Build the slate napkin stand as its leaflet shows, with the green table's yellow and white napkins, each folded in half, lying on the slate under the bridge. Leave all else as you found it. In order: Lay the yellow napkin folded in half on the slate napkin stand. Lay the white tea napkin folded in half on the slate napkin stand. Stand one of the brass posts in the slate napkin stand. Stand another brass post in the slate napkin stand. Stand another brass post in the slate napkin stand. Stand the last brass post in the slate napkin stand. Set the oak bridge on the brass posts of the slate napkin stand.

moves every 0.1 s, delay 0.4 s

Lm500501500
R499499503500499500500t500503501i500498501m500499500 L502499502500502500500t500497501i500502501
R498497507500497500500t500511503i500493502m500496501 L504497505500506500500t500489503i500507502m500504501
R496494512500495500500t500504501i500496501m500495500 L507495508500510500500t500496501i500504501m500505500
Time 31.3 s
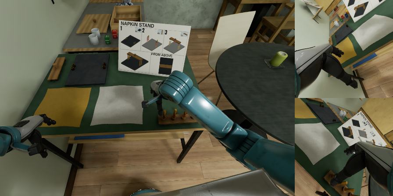C552 R511620336500600500479500598096t515488623i521606624m504606625e574604280 L415618296500600500521500402096t515512623i521394624m504394625e402604211 E488552

R494493517500493500500t500502501i500497501m500499500 L509493512500514500500t500494501i500506501m500504500
R493491520500491500500t500510502i500493502m500497500 L511492514500517500500t500486502i500510502m500506500
R493491521500490500500t500501500i500498500m500498500 L512492515500518500500t500498500i500504500m500503500
R492490521500490501500t500504499i500494499m500492500 L513492515500518500500t500500499i500501499m500504500
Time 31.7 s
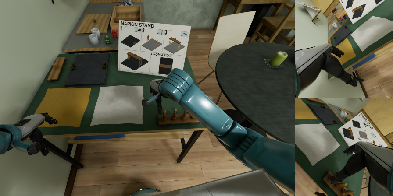C552 R510619338500600500476500597094t515494625i521601626m504604626e573603281 L417618298500600500515500401094t515506625i521399626m504396626e401604212 E488552

R492490521500491501500t500498499i500501499m500500499 L513491515500518499500t500503498i500498498m500505499
R493491521500491500500t500510501i500497500m500496500 L512491515500518499500t500495499i500501499m500510500
R493491522501490500500t500500499i500503499m500497500 L512491515500518500500t500497500i500504500m500505500
R493491522501490500500t500505499i500496499m500490500 L513491514500518500500t500496500i500510500m500505500
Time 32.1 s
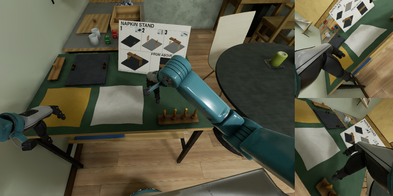C552 R507615346500600500464500593085t515499626i521596627m504600626e572599287 L421614303499600500490500400080t515499626i521406627m504402626e397601219 E488552

R493490521500491500500t500505499i500493499m500488500 L513491515501518499500t500496500i500506500m500505500
R493490520500491501500t500509499i500491499m500488500 L512492514500517499500t500490500i500508500
R493491519500491501500t500509500i500489500m500495500 L511493513500516500500t500491500i500505500m500505500
R494493516500493500500t500503500i500495500m500495500 L509493511500514500500t500497500i500505500m500505500
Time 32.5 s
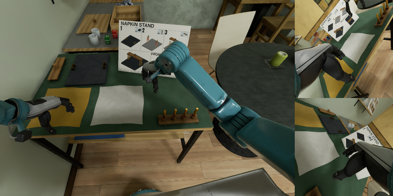C552 R504611355500600500451500587078t515503625i521595626m504595625e569594294 L427611310499600500464499407074t515497625i521408625m504410625e395598229 E488552

R496495512501495500500t500504500i500495500m500495500 L507495509500510500500t500497500i500505500m500505500
R497497507i500496500 L504497505500506500500t500497500m500505500
R499499503500499500500t500506500i500495500m500498500
Rt501518497i500487498m500494498 Lt500492499i500506499m500503499
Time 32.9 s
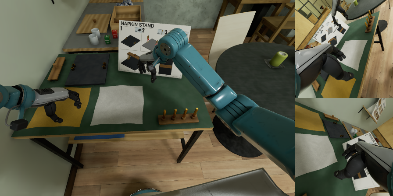C552 R501608364500600499440500580057t515511624i521583625m504584625e566588300 L432607316500600500442500418057t515488625i521417625m504415625e395595239 E488552

Rt500504500i500497500m500498500 Lt501482497i500512498m500507499
Rt500496500i500503500m500501500 Lt500501500i500499500m499500500
Lm500498501
Lt499510501 B502501506
